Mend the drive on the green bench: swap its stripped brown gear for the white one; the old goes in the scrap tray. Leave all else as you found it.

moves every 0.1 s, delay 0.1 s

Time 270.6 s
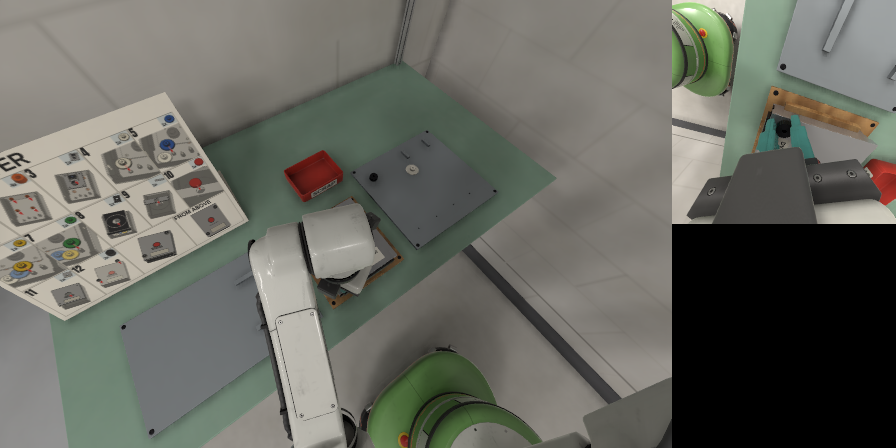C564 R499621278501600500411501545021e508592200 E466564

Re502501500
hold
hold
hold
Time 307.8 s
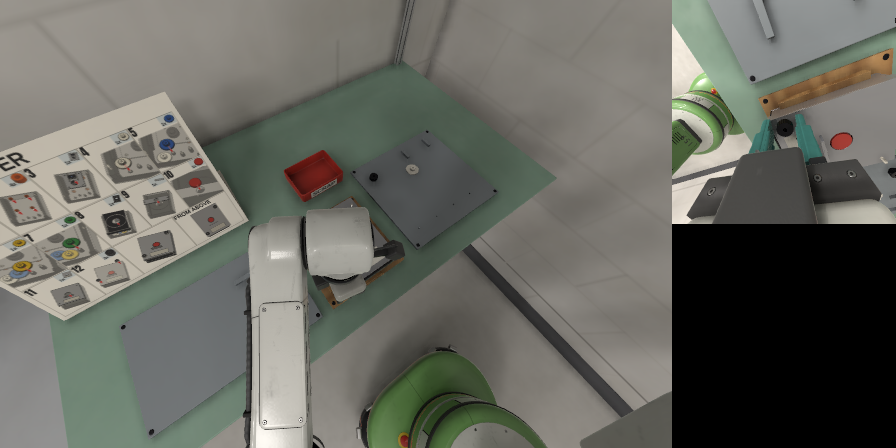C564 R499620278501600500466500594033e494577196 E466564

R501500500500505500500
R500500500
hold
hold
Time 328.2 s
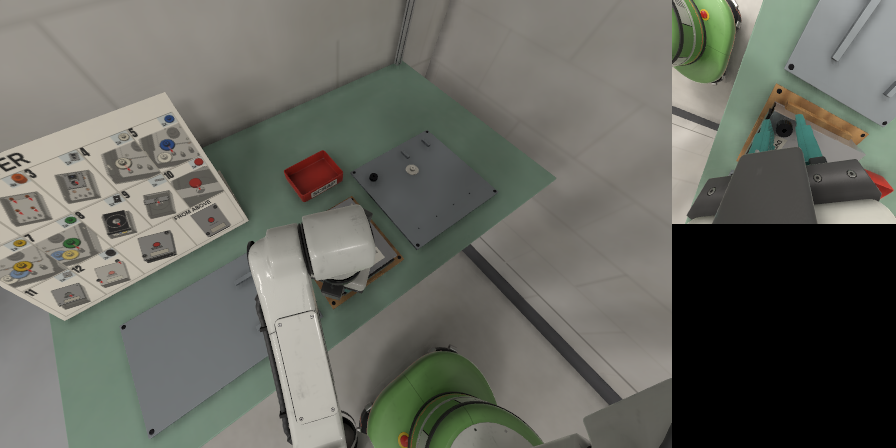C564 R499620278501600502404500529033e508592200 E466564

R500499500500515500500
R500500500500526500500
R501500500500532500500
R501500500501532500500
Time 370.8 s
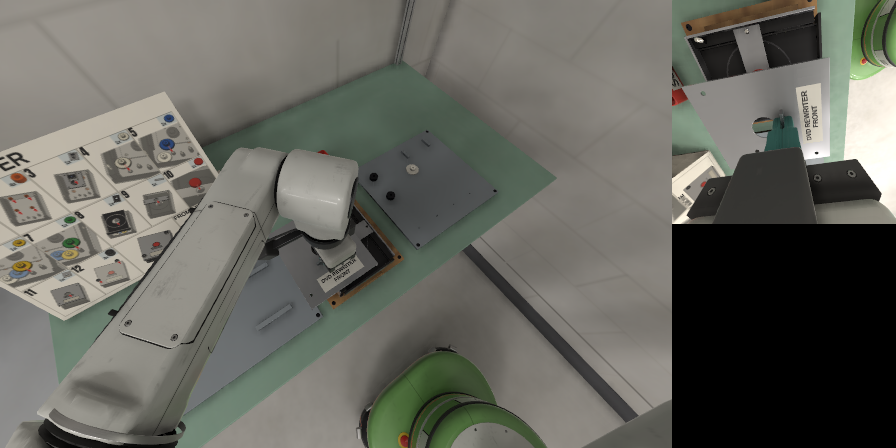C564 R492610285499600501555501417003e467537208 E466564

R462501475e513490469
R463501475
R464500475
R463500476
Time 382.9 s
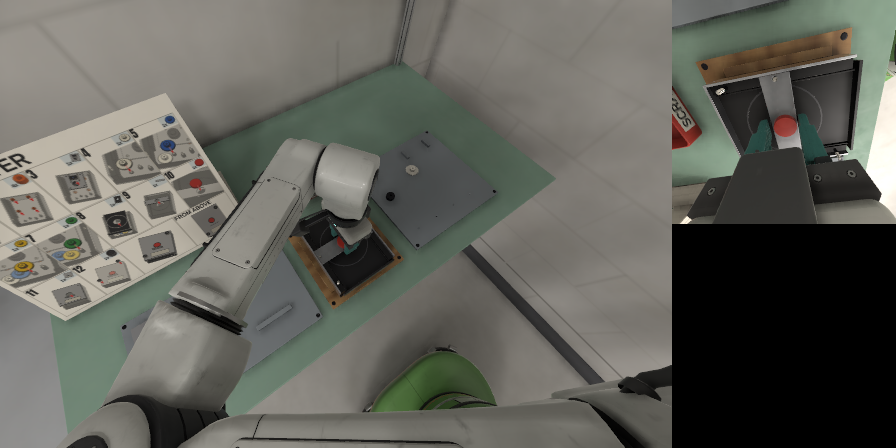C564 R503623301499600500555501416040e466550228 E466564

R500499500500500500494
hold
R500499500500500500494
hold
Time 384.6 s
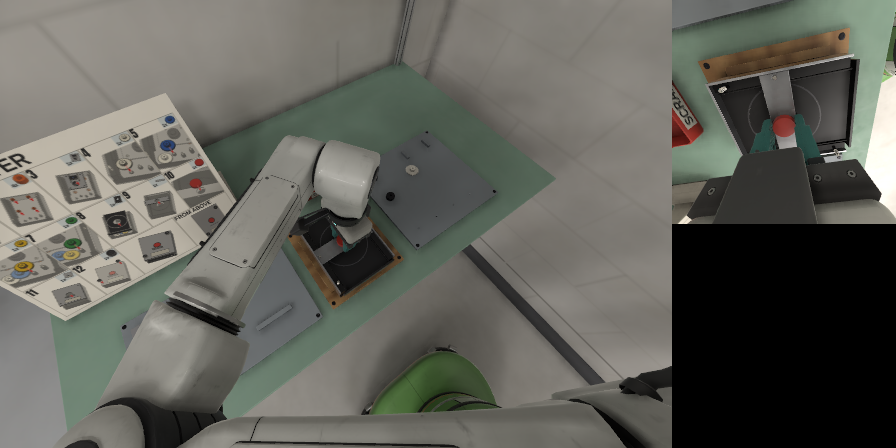C564 R502621301499600500555501416030e466549228 E466564

R500494500
R500494500
R500494500
R500494500
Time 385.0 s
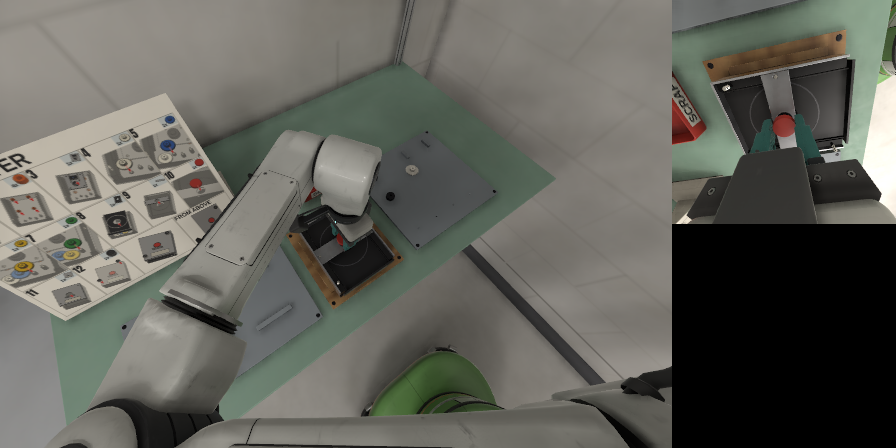C564 R503619301499600500555501416030e465548228 E466564

R500494500
R500494500
R500494500
R500495500
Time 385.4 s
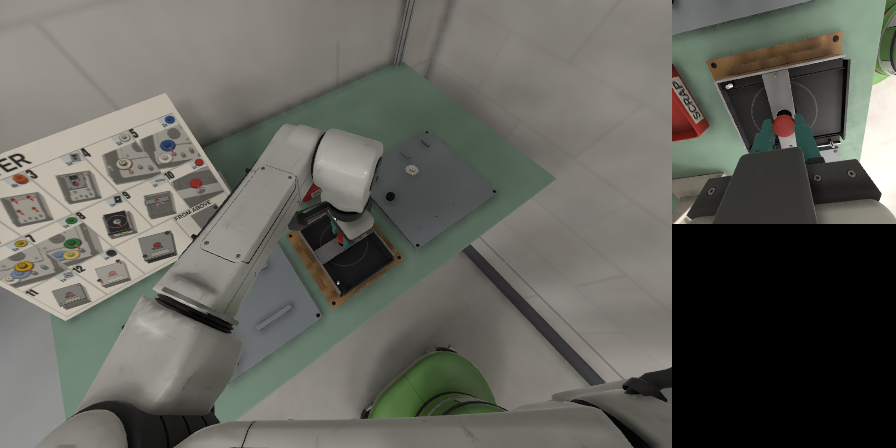C564 R503617301499600500555501416030e465547228 E466564

hold
hold
hold
R504498502
R508497505
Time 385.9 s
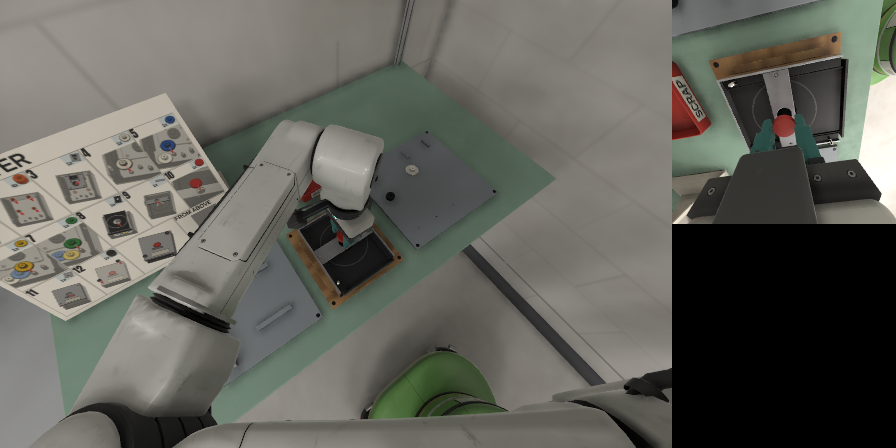C564 R503615301499600500555501416030e465546228 E466564

R513495508e498499516
R517494511e498500521
R522495515e500503527
R526498519e502507533
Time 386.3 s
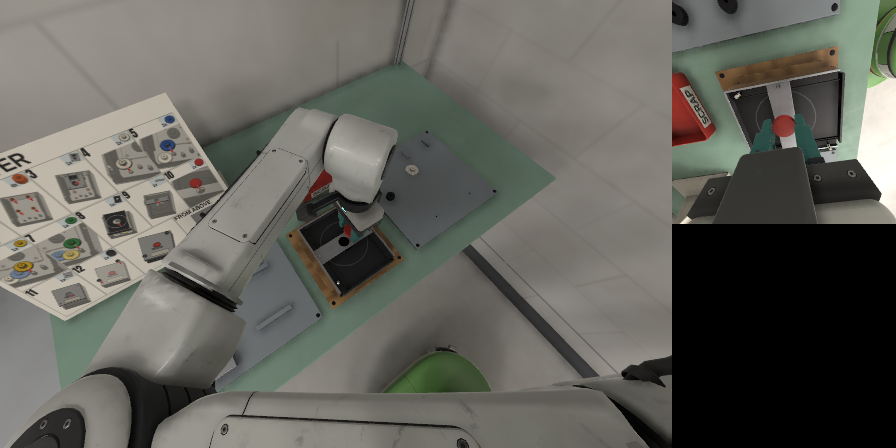C564 R507614304499600500555501416030e464546234 E466564

R531499522e504509541
R535499525e506510546
R537499527e510510549
R537500528e513510549
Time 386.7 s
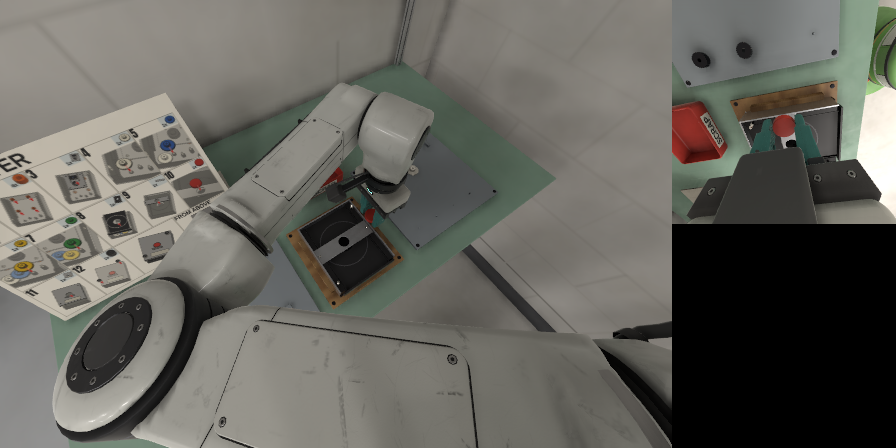C564 R520613313499600500555501416030e466550251 E466564

R537502528e516510548
R537502528e518509546
R536502527e520507543
R535502525e521507539
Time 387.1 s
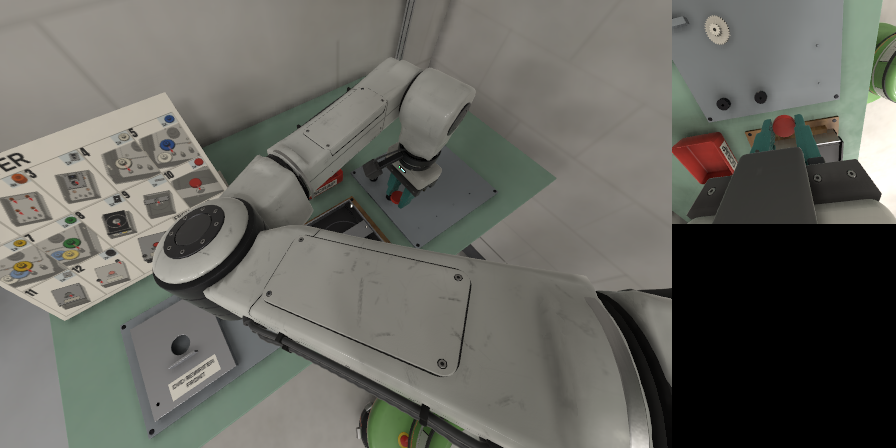C564 R535613324499600500555500416030e472553271 E466564

R530507522e520507532
R523512519
R514518511
R507523504
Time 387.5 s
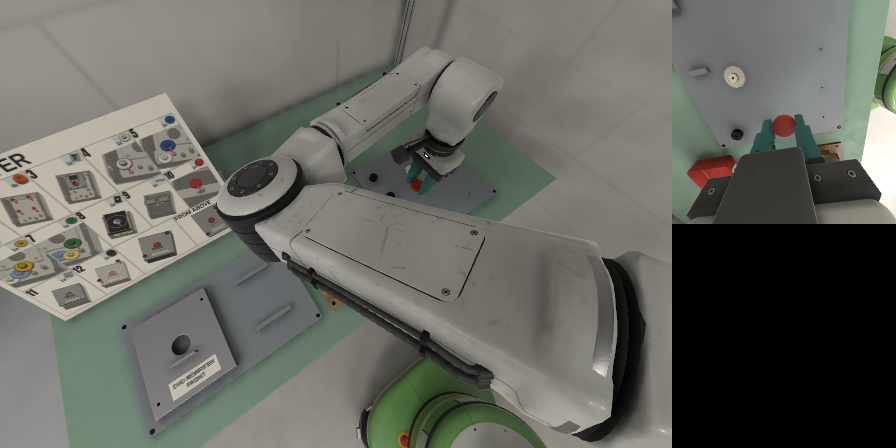C564 R548617334499600500555500416030e481556285 E466564

R502522501
R500519501
R500513501
R500509500
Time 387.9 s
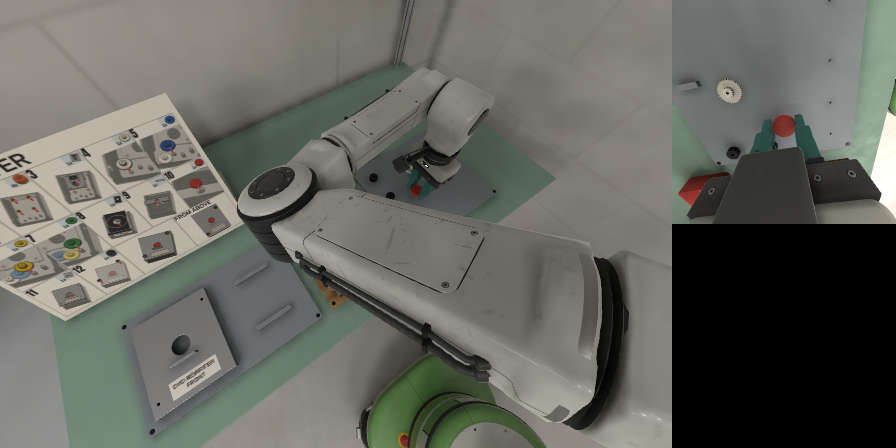C564 R550625335499600500555501416030e484561285 E466564

R500505500
hold
hold
hold
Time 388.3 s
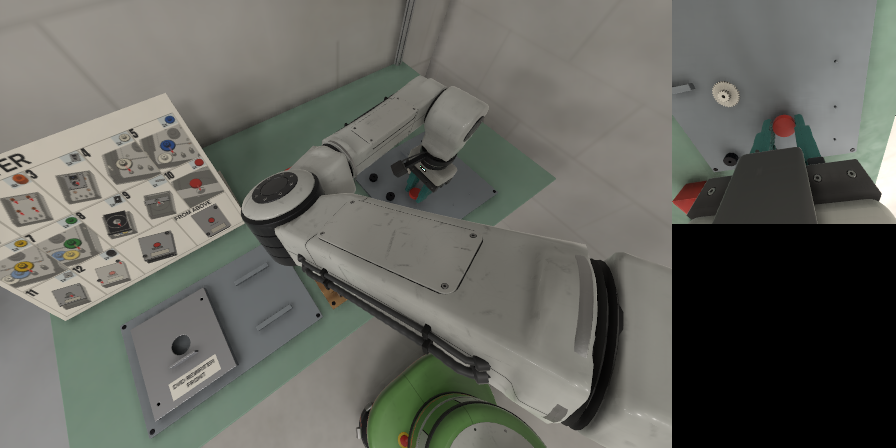C564 R550628335499600500555501416030e484562285 E466564

hold
R500500500
R500501500
hold
R500501500
R500501500
R501502500
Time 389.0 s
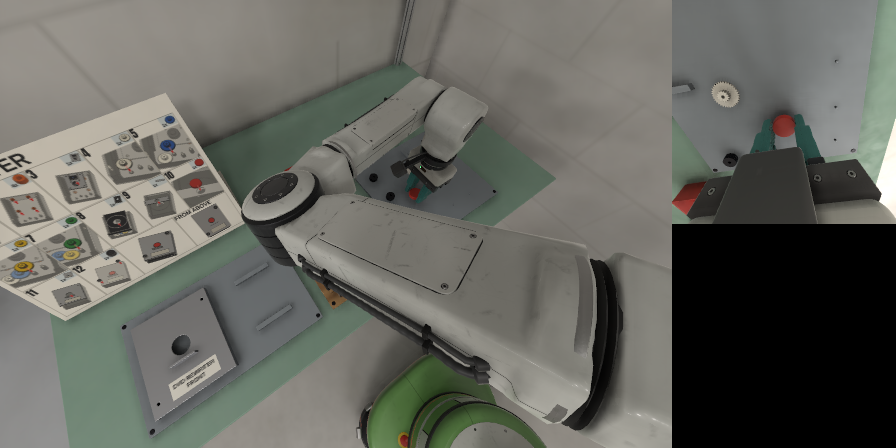C564 R550629335499600500555501416030e484563285 E466564

hold
R501501499
R500501499
R500502500
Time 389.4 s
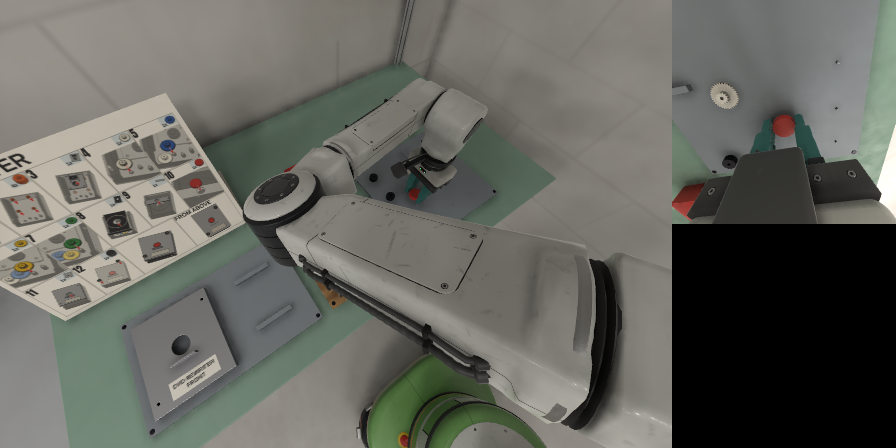C564 R550629335499600500555501416030e485563285 E466564

R500502500
R500502500
hold
R500500500
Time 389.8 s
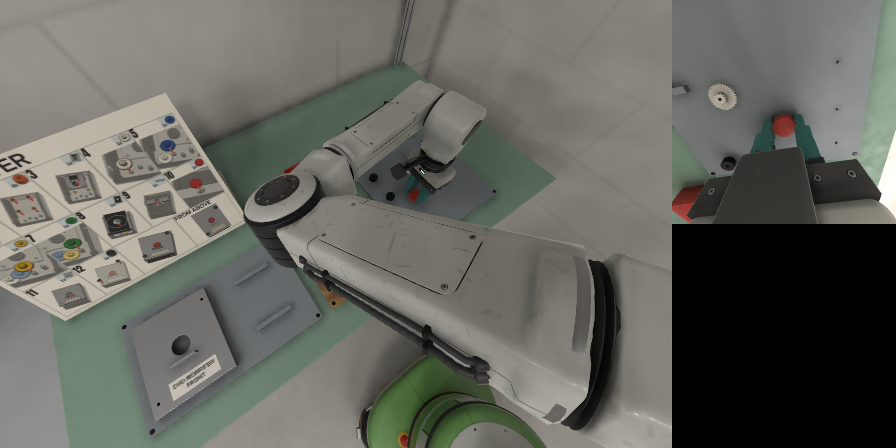C564 R550630335499600500555501416030e485563285 E466564

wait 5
R500500500500500500516
R500499500
hold
hold
hold
hold
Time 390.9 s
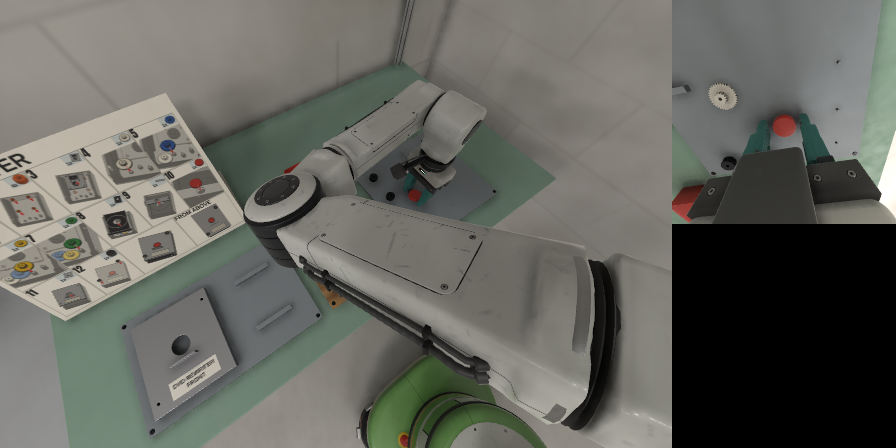C564 R550630335499600500555501416046e485563285 E466564

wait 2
R500495500
R500489500
R500481499
R498476498
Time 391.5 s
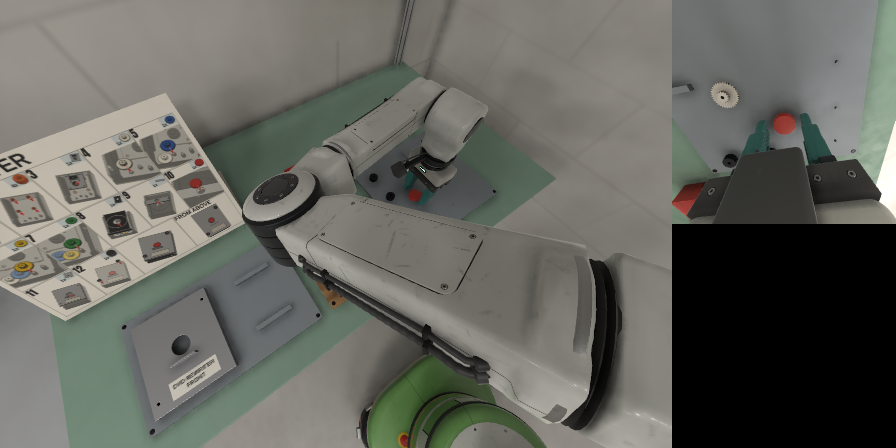C564 R550628335499600500555501416046e484563285 E466564

R493472495
R486471490
R475479482
R466490474e476490462
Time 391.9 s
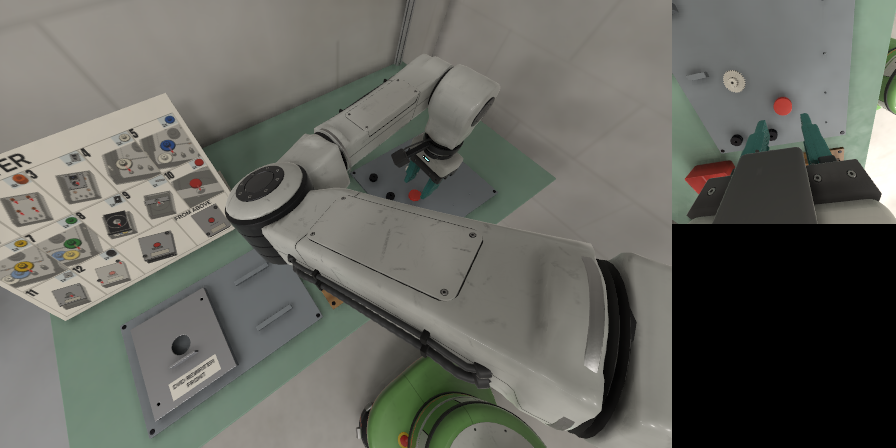C564 R547617333499600501555501416046e481558283 E466564

R461497470e475491454
R460499469e477491450
R460499470e481491449
R461498471e484489449
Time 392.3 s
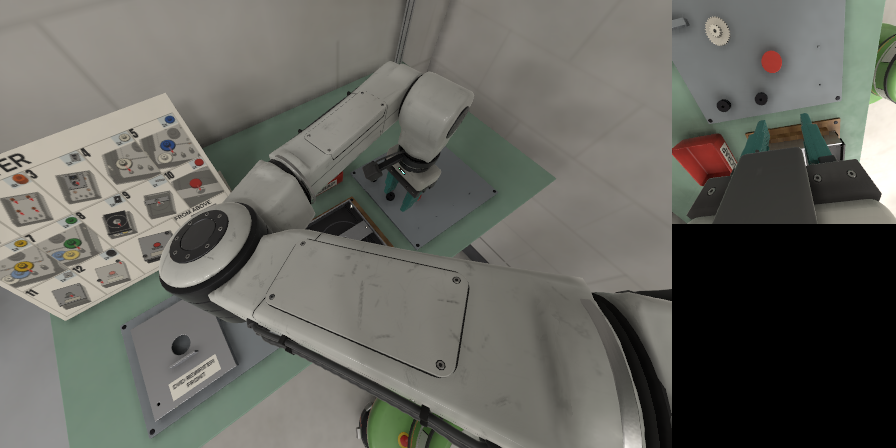C564 R531614322499600501555501416046e471554266 E466564

R462498472e488488450
R463498473e491488452
R466498476e494489456
R470498478e496490462
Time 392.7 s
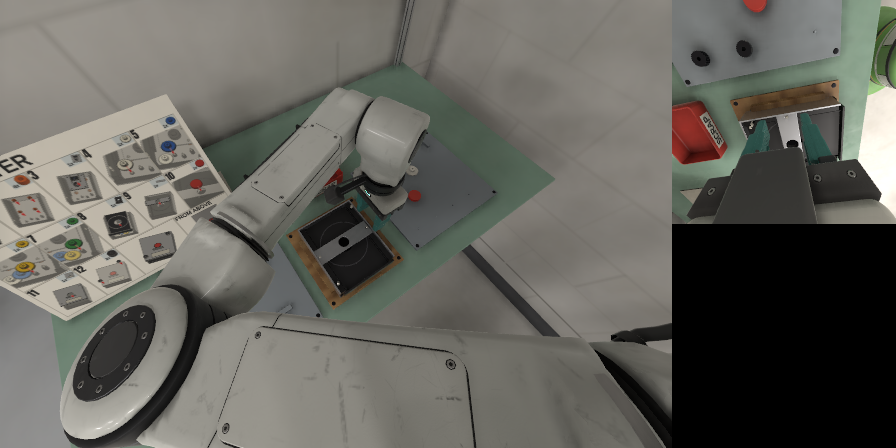C564 R515614310499600501555501416046e465550245 E466564

R475501481e498492467
R480506484
R487511490
R494515495
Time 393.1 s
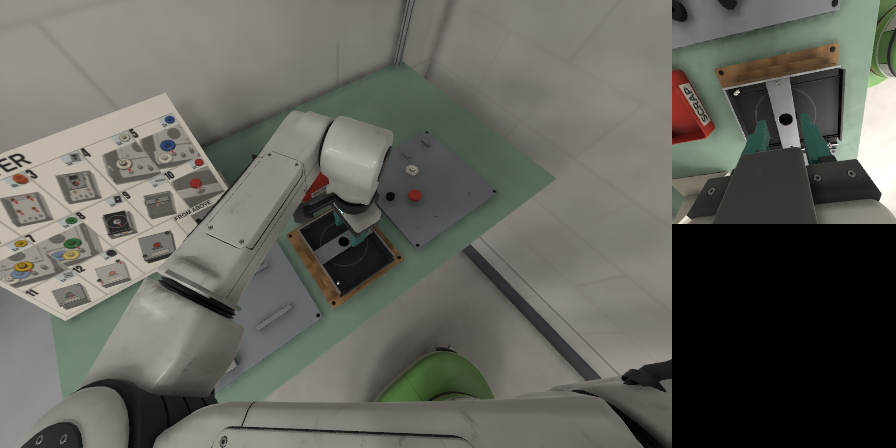C564 R504614302499600500555501416046e464546230 E466564

R498513499
R499509500
R500504500
hold
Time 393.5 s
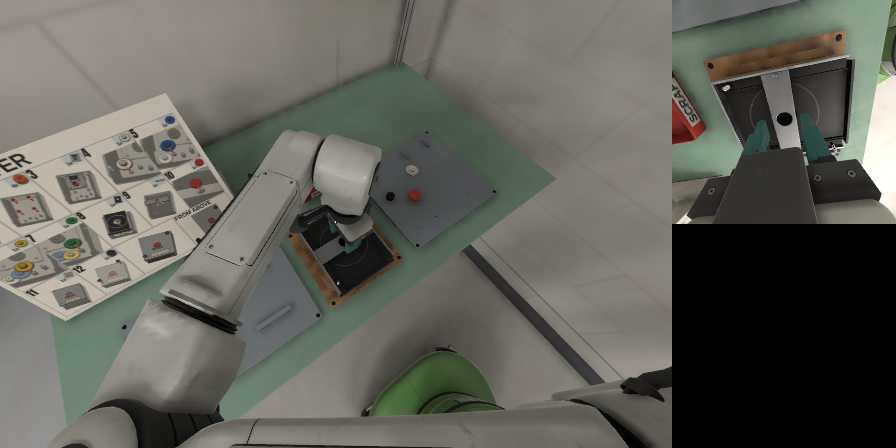C564 R503620301499600500555501416046e465549228 E466564

hold
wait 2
R500501500500500500497
R500503500
R500504500500500500507
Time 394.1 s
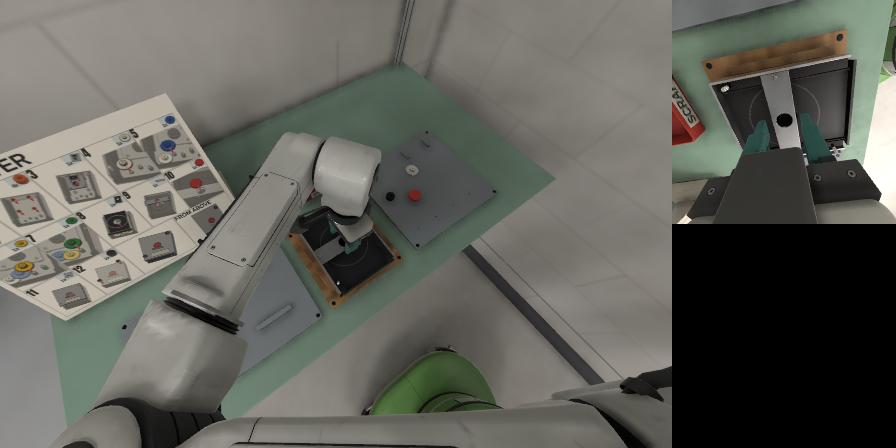C564 R503620301499600500555501416046e465549228 E466564

R501504500
R501504500
R500504500
R500505499
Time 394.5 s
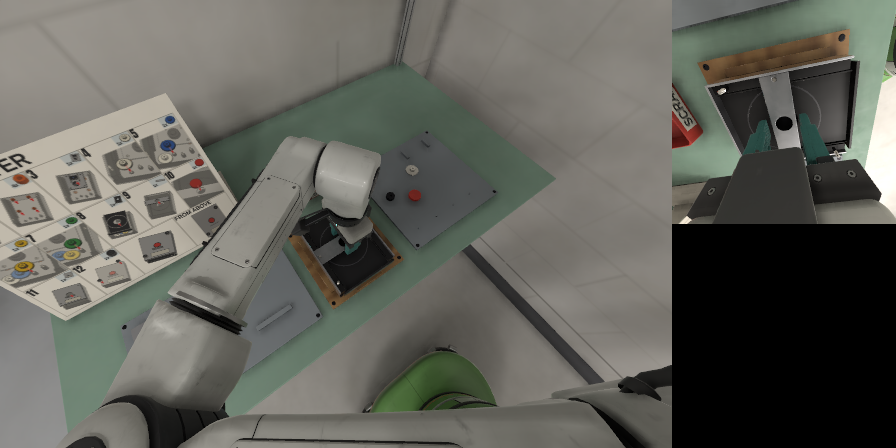C564 R503622301499600500555501416043e466550228 E466564

R500505499
R500504500
R500502500
R501501500
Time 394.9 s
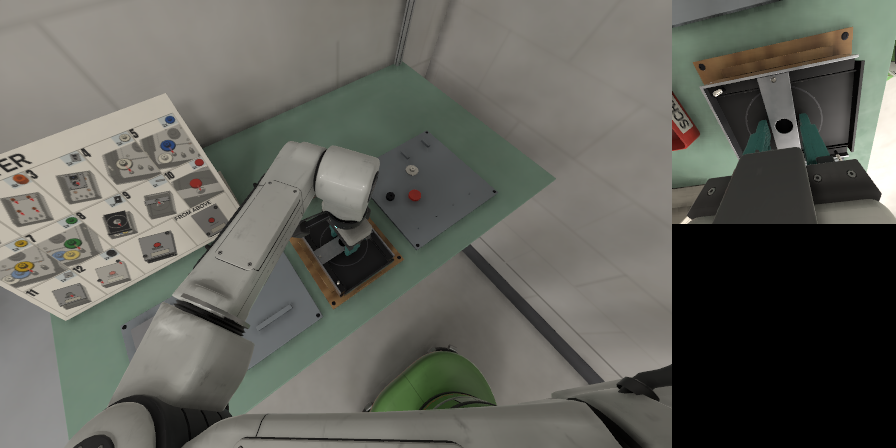C564 R503624301499600500555501416043e466551228 E466564

R501501500
R500502500
hold
hold
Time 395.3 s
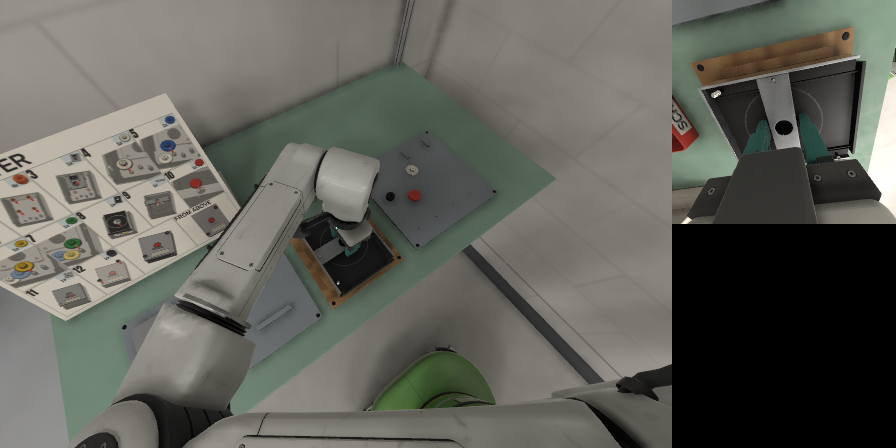C564 R503625300499600500555501416043e466551228 E466564

R500500501
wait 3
R500500500500500500492
hold
hold
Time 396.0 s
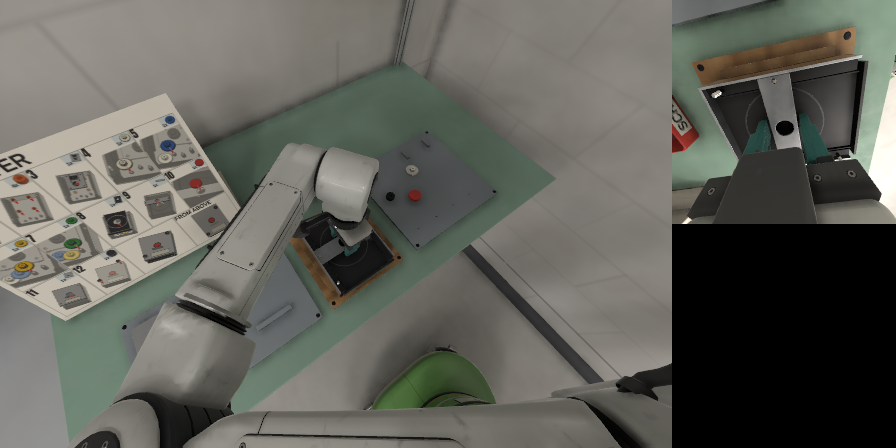C564 R503625301499600500555501416043e466551228 E466564

hold
R500499500500500500492
hold
hold
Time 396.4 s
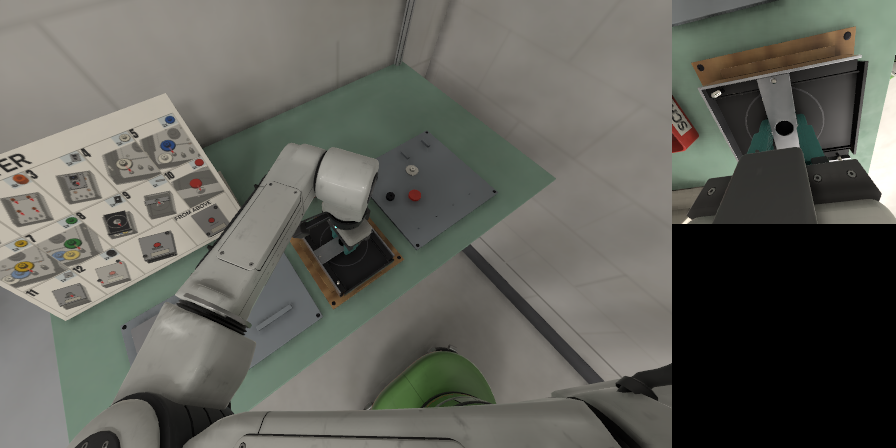C564 R503625301499600500555500416035e466551228 E466564

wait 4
R500498500
hold
R500497499
hold
R501497500
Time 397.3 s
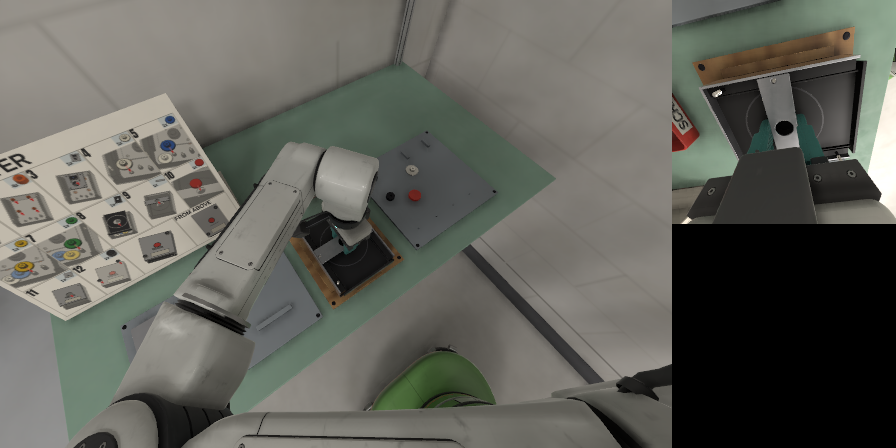C564 R503624301499600500555501416035e466551228 E466564

R500497500
R500497500
R500497499
R500496500
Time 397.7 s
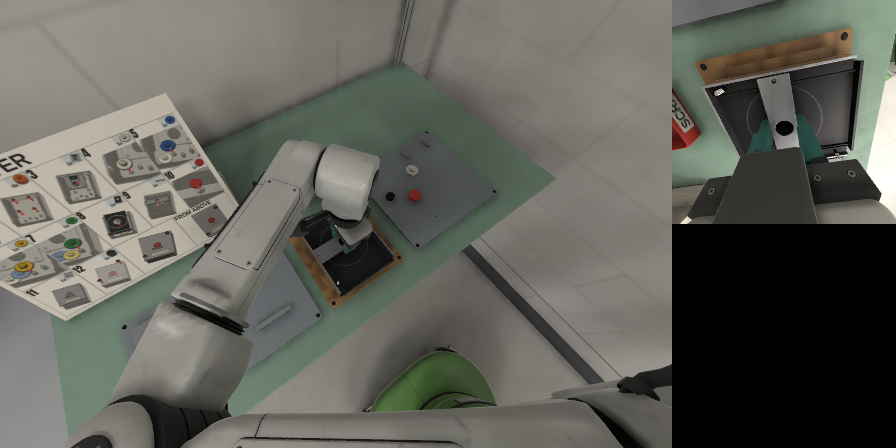C564 R503623301499600500555501416035e466551228 E466564

R500495500
R501494500
R501494500
R500494500
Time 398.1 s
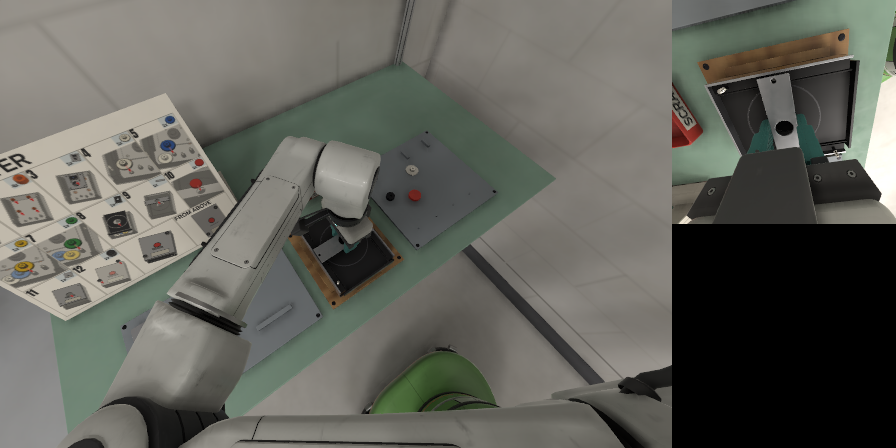C564 R503622301499600500555500416035e466550228 E466564

R500495500
R500495499
R500495499
R500495500
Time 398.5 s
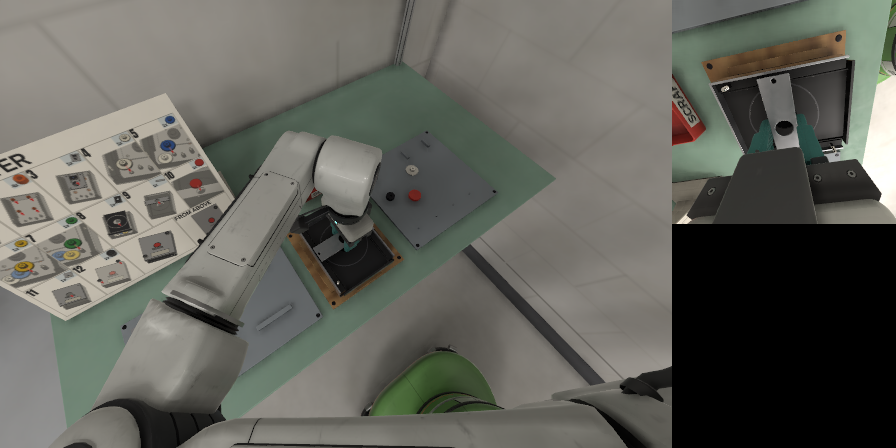C564 R503619301499600500555501416035e465549228 E466564

R500496500
hold
R500499500
hold
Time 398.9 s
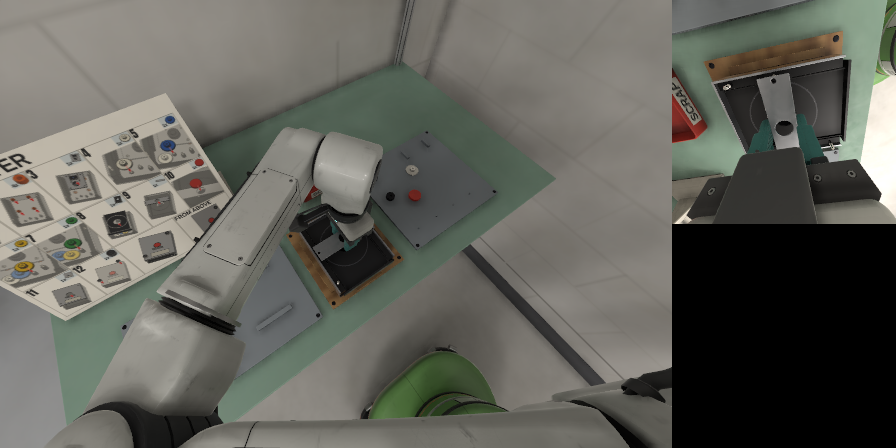C564 R503618300499600500555500416035e465548228 E466564

hold
R502497503
R505494507
R510492512
R513491517
R518494523
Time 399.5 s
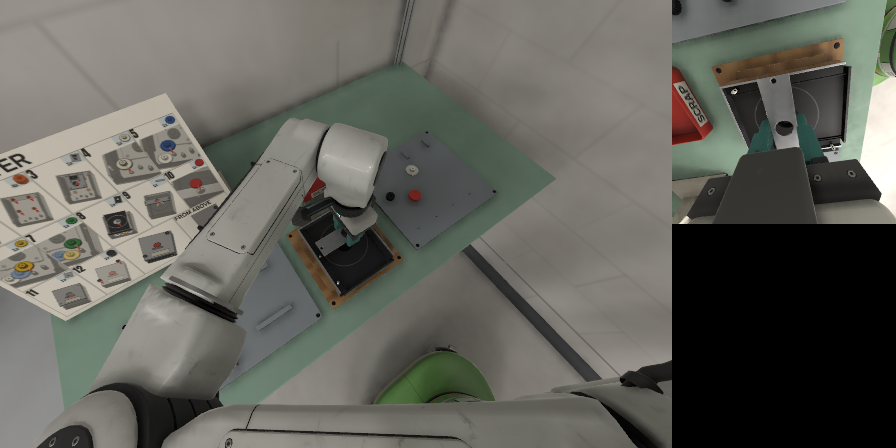C564 R505616303499600500555501416035e465548232 E466564

R522497528
R526500533e504506545
R527501537e507505549
R528502538e510506550
